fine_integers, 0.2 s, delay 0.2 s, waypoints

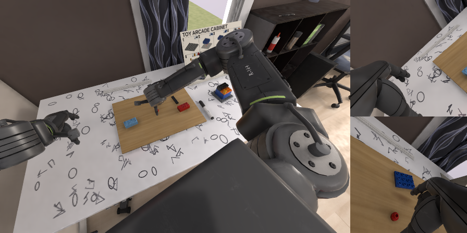R 533 -200 757, -1 0 -100, 88 -48 -1, 61, tips 12 -10 103, 13 89 104, 5 37 62, -8 34 56, -17 33 50. L 478 122 904, 17 -3 -99, -97 17 -17, 81, tips 12 8 104, 20 -86 105, 5 -87 105, -9 -34 55, -18 -33 50. Base. Head -33 55. Camera 114 -40 1283, 48 -32 -82, -55 -84 0
53341,-19993,75723,-26978,-15981,42,6061,1239,-1037,10294,1261,8881,10387,480,3688,6214,-850,3393,5574,-1747,3304,5001,47779,12223,90417,-19496,23135,-2032,8060,1248,775,10406,2024,-8618,10533,515,-8665,10550,-857,-3382,5526,-1824,-3315,4997,0,0,0,-5782,9530

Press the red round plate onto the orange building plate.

53341,-19993,74523,-26973,-15977,37,3331,1232,977,9058,1261,7179,9403,478,3690,6225,-856,3331,5532,-1726,3305,5001,47717,12190,90469,-19567,23070,-1900,8060,1250,788,10445,2010,-8637,10540,510,-8700,10537,-860,-3395,5513,-1788,-3318,4915,63,-1,0,-5779,9529
